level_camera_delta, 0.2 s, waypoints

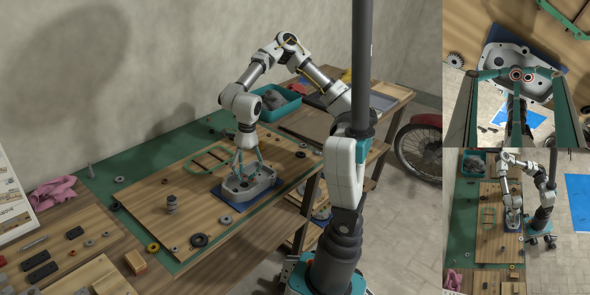R 109 792 985, 2 100 0, 72 -2 70, 31, tips 0 -21 199, 19 11 199, -18 12 199. Base. Camera 872, 2 56 83, 100 -3 0

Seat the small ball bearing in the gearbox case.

R500515499500500500485t500504499i493497498m508496497 B500500500
